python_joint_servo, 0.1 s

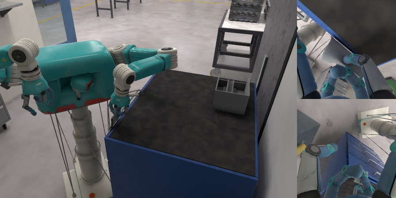R joints 112 53 -72 89 117 -105 -60, 438 -159 187, 0 -1 -100, -57 82 -1, 52, tips 0 -31 123, 97 0 107, 0 34 123, 17 0 79. L joints 93 51 -69 101 -66 90 113, 411 125 49, -18 -15 -97, 71 66 -23, 1, tips 0 2 119, 100 0 105, 0 -12 121, 18 0 80. Torso joints 433. Camera 1213 -86 673, -76 34 -55, 41 91 0
right.servo_j([1.955, 0.926, -1.248, 1.556, 2.037, -1.827, -1.055])
right.gripper.move(0.052)
right.move_thumb(0.000, -0.031, 0.123)
right.move_index(0.097, 0.000, 0.107)
right.move_middle(0.000, 0.034, 0.123)
right.move_ring(0.017, 0.000, 0.079)
left.servo_j([1.622, 0.897, -1.209, 1.756, -1.145, 1.576, 1.967])
left.gripper.move(0.001)
left.move_thumb(0.000, 0.002, 0.119)
left.move_index(0.100, 0.000, 0.105)
left.move_middle(0.000, -0.012, 0.121)
left.move_ring(0.018, 0.000, 0.080)
torso.move(0.433)

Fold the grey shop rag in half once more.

right.move_index(0.098, 0.000, 0.106)
right.move_middle(0.000, 0.035, 0.123)
left.servo_j([1.583, 0.919, -1.198, 1.674, -1.121, 1.596, 1.860])
left.gripper.move(0.000)
left.move_thumb(0.000, -0.008, 0.113)
left.move_middle(0.000, 0.000, 0.114)
